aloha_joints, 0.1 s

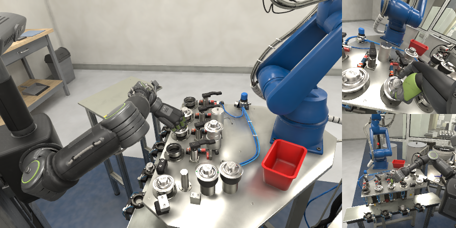R joints 120 19 64 97 -103 -86 143, 549 -13 227, 31 17 -94, 48 -88 0, 22, tips 16 24 113, 18 75 113, 7 50 71, -12 46 63, -26 44 58. Torso joints 717. Camera 170 -698 808, 37 74 -56, 86 -50 -9
[2.096, 0.339, 1.113, 1.687, -1.798, -1.503, 2.489, 0.26, 0.016, 0.024, 0.113, 0.018, 0.075, 0.113, 0.007, 0.050, 0.071, -0.012, 0.046, 0.063, -0.026, 0.044, 0.058, 0.717]

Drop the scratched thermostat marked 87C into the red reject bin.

[2.096, 0.340, 1.113, 1.687, -1.798, -1.503, 2.489, 0.00, 0.016, 0.035, 0.113, 0.019, 0.067, 0.113, 0.007, 0.050, 0.070, -0.012, 0.047, 0.063, -0.026, 0.044, 0.057, 0.717]
